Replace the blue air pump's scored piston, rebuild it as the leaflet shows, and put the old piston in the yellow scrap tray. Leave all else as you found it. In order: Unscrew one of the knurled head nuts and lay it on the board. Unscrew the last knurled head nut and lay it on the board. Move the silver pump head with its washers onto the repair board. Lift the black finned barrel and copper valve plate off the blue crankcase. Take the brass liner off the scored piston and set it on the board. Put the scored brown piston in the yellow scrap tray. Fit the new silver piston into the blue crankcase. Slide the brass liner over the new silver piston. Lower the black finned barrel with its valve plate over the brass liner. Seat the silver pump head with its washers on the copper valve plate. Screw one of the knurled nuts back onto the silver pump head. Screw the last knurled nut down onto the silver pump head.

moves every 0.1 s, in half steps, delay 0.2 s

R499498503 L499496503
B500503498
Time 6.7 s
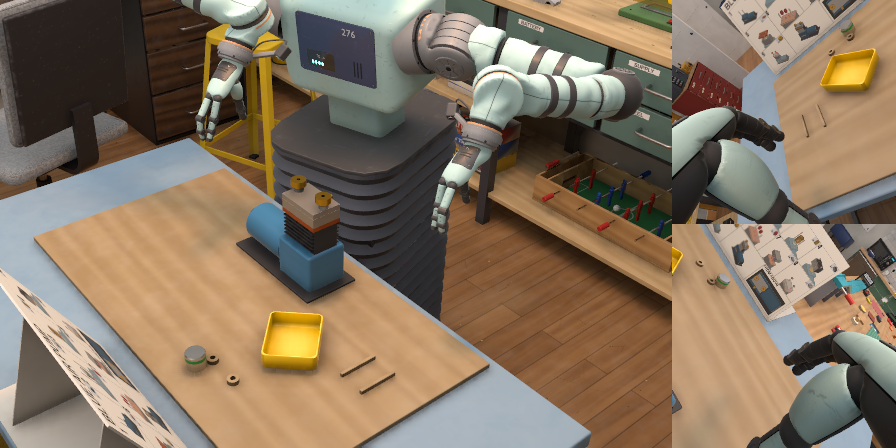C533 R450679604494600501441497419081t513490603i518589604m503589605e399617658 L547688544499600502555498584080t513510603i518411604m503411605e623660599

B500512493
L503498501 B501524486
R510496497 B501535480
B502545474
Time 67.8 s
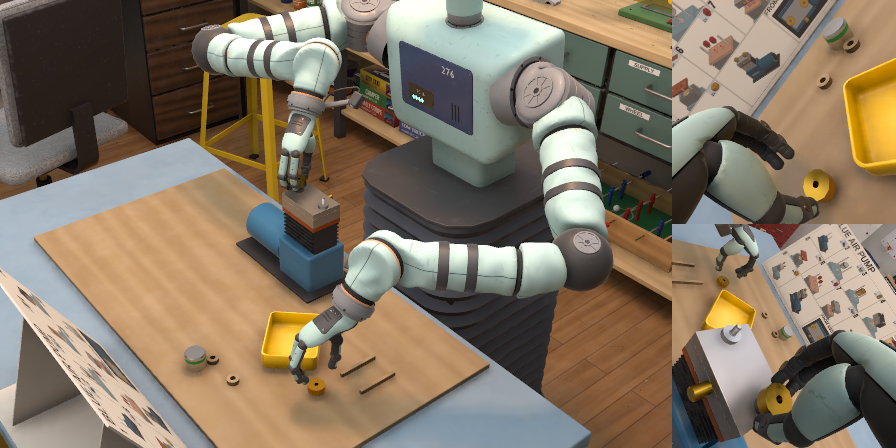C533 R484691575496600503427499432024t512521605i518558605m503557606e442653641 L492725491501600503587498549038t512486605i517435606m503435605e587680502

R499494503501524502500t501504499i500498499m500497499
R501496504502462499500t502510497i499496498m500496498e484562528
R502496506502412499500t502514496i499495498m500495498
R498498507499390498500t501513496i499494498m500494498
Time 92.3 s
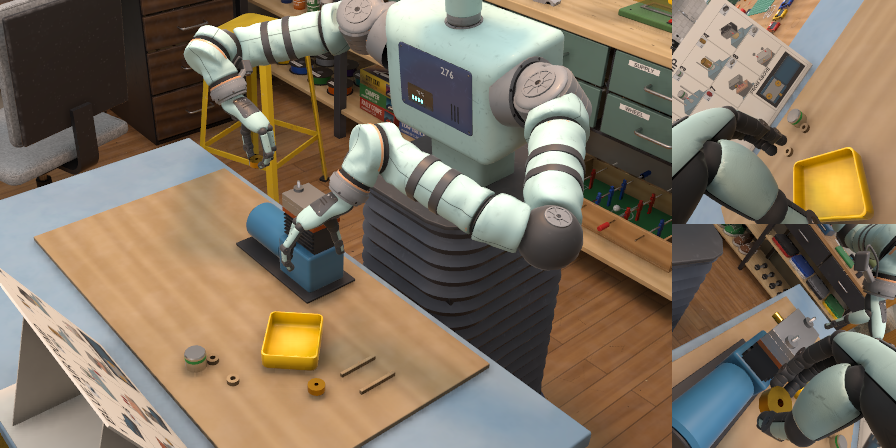C533 R459691594498600495556497417021t511524604i517556605m504558605e443673680 L490695533500600502590499543076t512505605i518416606m503416605e569665500

R468558531500582500500e528518564 L498440587
R478572524501582502500e526528544 L498458587502504499500
R484580517501582502500e526544523 L498482582502504499500
R489580512501580502500e525556507 L500510561500504500500
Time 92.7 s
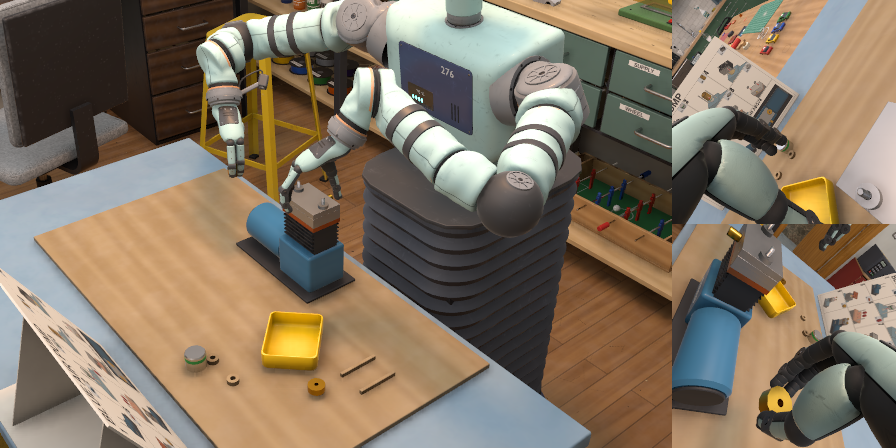C533 R451706603495600498488498401021t512524604i517556605m504558605e449676696 L489681555500600502592499540076t512505605i518416606m503416605e554652505

R491578511501574502500e527562494 L501532537
R496572508501556502500e526560490 L503536516
R499562504501538502500 L503528503
R503546501501520502500 L504514501
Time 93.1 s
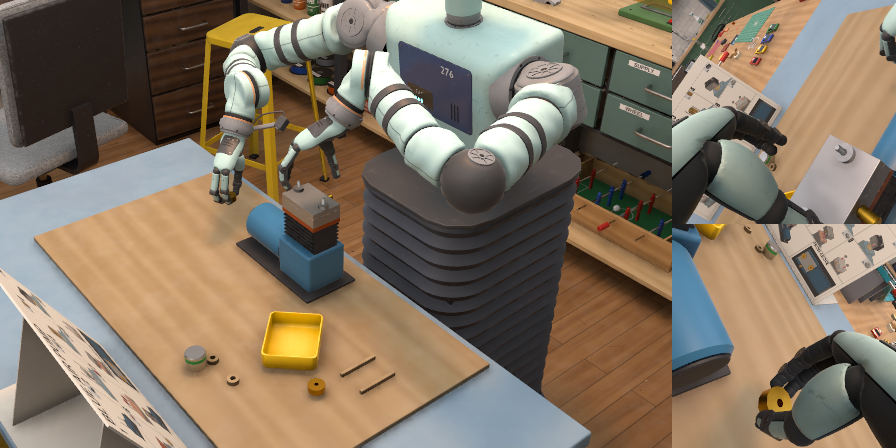C533 R449723606495600501438498421021t513524604i517556605m504558605e455689697 L489687564500600502592499538076t512505605i518416606m503416605e547654509

R502530499 L503502501
R502514499t501512497i500494499 L503498501
Rt500510497i500495499m500495498
hold
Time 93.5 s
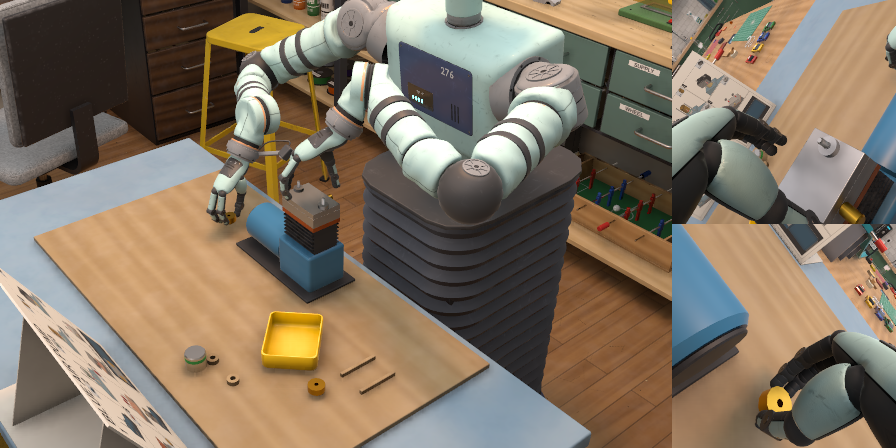C533 R449731606495600502432497427021t513524604i518556605m504558605e459694696 L489689564500600502592499538076t512505605i518416606m503416605e547656509

hold
hold
hold
R504496499 L506498498
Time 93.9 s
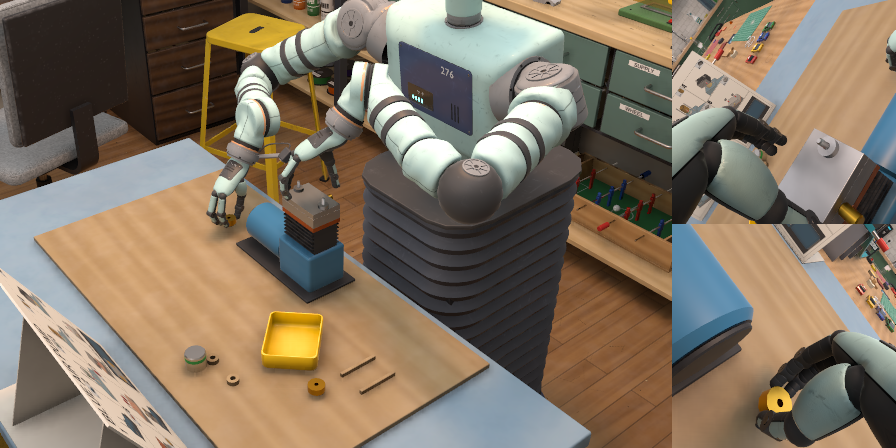C533 R449731606494600502432497427021t512523604i518556605m503558605e458694696 L489689564500600502592499538076t512505605i518416606m503416605e547656509

R503496497500502500500
L504498499
hold
R503496501
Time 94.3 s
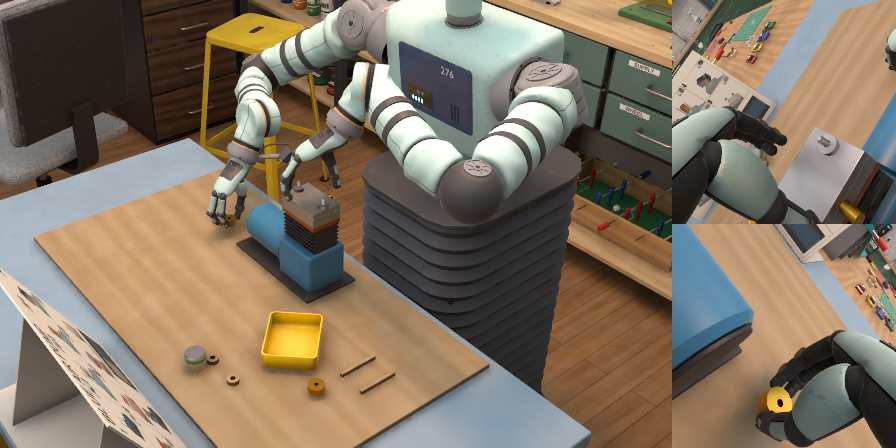C533 R449731606495600502431498428021t512523604i518556605m503558605e458694695 L489689564500600502592499538076t512505605i518416606m503416605e547656509

Rt501512497i500494498 L503500501
Rt502517495i499490497m500493497 L503512501
Rt502518494 L501524502t500498500i500501500m500503500
Rt502519494i499489497m501492497 L501526502t500492500i500507500m500509500
L503522501500500500500t500489499i500510499m500512500
